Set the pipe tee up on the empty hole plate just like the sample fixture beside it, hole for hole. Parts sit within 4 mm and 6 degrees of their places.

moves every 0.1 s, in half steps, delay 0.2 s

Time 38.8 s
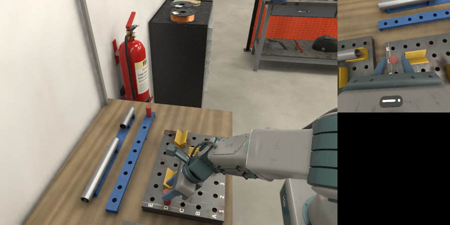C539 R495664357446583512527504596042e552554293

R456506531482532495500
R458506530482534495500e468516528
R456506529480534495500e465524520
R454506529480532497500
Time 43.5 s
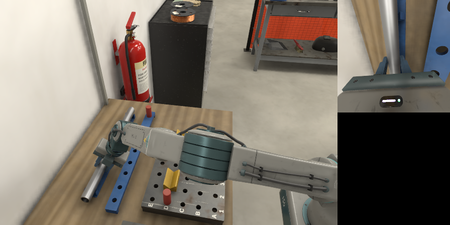C539 R433681395447584510583554485033e518594331

R570446502e526436476
R592464504500502500500e530436476
R604476504
R606476504
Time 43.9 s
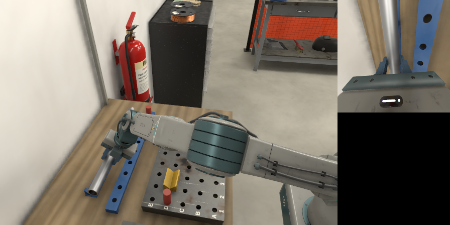C539 R444671395447584510583554485033e521584327

R606476504
R604478504502502500500
R604478504e534450496
R606478504e534454498
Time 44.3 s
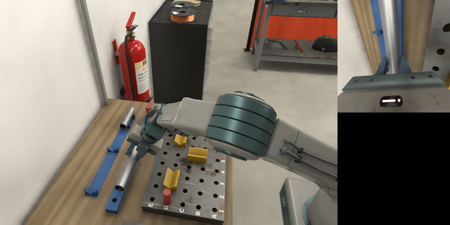C539 R466667396447584510583554484033e529570325

R606478504
R602480504
R588488503500502500500
R570498500e518482507
